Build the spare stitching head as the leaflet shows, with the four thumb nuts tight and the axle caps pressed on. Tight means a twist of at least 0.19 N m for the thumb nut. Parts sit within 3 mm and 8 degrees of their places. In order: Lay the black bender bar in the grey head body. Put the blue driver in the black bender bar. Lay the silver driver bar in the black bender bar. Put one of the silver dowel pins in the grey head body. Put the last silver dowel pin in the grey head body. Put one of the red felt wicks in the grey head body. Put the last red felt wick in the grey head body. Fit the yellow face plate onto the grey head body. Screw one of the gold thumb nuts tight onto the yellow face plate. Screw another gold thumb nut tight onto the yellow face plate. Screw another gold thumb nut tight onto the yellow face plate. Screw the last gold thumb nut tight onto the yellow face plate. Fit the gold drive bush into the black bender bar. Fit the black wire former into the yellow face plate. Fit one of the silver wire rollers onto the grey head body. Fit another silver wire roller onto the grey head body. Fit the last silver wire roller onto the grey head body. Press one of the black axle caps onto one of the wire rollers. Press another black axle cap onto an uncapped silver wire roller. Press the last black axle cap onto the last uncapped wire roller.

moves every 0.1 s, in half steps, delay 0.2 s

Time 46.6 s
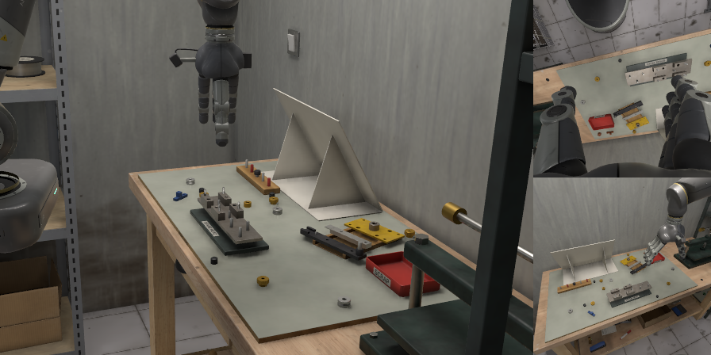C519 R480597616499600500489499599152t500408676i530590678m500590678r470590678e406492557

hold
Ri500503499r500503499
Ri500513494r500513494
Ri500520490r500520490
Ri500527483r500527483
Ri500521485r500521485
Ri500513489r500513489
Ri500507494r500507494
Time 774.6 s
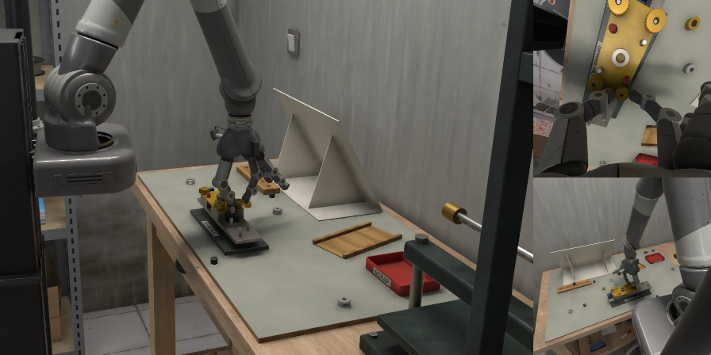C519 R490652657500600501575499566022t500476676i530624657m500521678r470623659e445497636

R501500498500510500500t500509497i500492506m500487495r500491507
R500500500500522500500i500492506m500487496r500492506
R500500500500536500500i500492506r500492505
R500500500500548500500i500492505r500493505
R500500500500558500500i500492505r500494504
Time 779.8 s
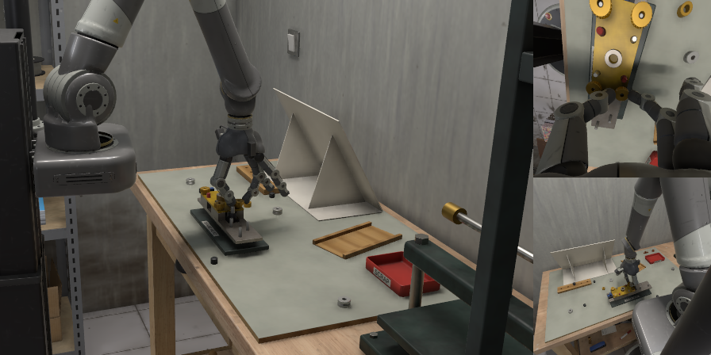C519 R490652656500600501590499543019t500477675i530605672m500520677r470609668e444498639

R500500500500570500500i500504497r500492505
R500500500500564500500i500503498r500493504
R500500500500558500500
R500500500500546500500
R500500500500532500500
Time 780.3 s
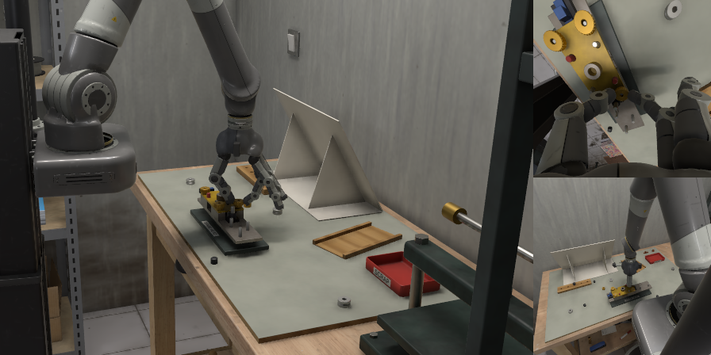C519 R489652655501600501598499480019t500477675i530604673m500520677r470598675e441498644

R500500500500520500500
hold
hold
Rt500506498m500490497
Rt500502499i500501499m500497499
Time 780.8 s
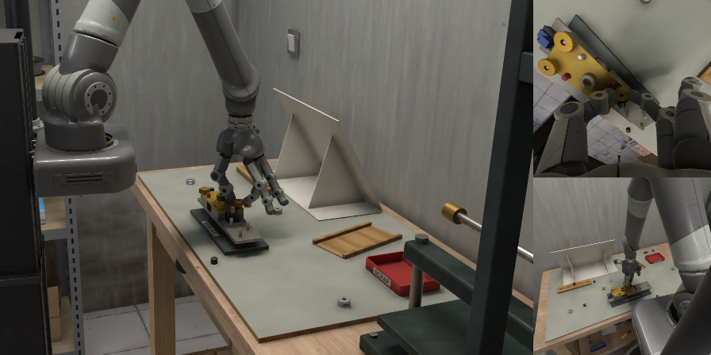C519 R488652655501600501591499459019t500477675i530605672m500520677r470597676e440499645

Rt500499500i500501500m500501500
Rt500498500m500502500
Ri500502499
R500500500500490500500i500501500
R500500500500478500500i500501500m500501500r500502499
R500500500501464498500i500501500
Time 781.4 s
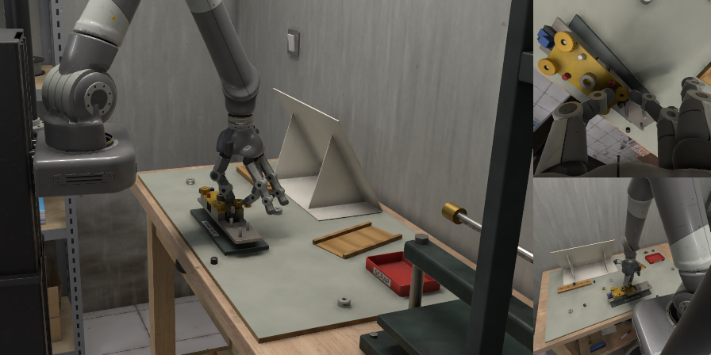C519 R488652655501600501592499460024t500475675i530605672m500522678r470597676e440499645

R500500500500452500500
R500500497500442500500
R500500500500434500500i500503498r500505497
R500498500500432500500i500508494m500501500r500514492
R501498498500432500500i500507495r500516490e506498487
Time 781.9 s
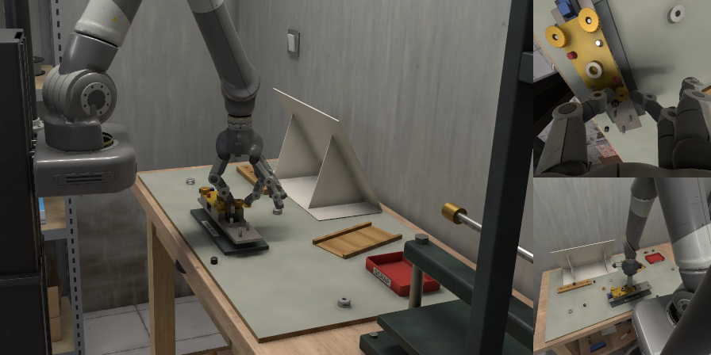C519 R489652655501600501600499504025t500475675i530605672m500523678r470599675e442498642

R501500498500440500500i500507495
R500500500500448500500t500499500i500506496r500506495
R500500500500460500500i500512491r500507495
R500500500500474500500r500507495
R500500500500488500500i500509492r500506495
